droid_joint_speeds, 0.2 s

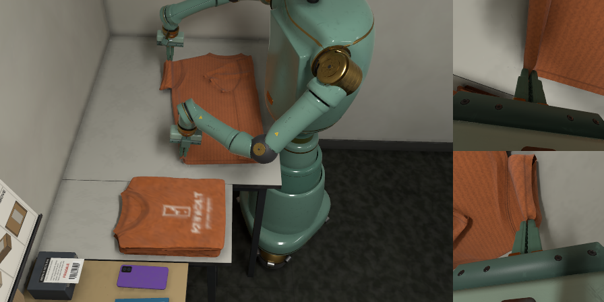R joints 32 63 -36 93 92 -97 -29, 443 -453 106, 10 -3 -99, 97 -22 10, 2. L joints 48 12 -61 79 69 -106 -15, 492 54 51, 15 -3 -99, -97 21 -16, 4. Torso joints 395. Base. Camera 635 1085 1255, -19 -63 -76, -96 27 2

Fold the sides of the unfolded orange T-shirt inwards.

[-0.24, 0.37, 0.06, 0.55, 0.04, 0.16, 0.25, 1.00, -0.08, 0.12, -0.02, 0.29, -0.12, 0.02, 0.12, 1.00, 0.000, 0.000, 0.000, 0.00]
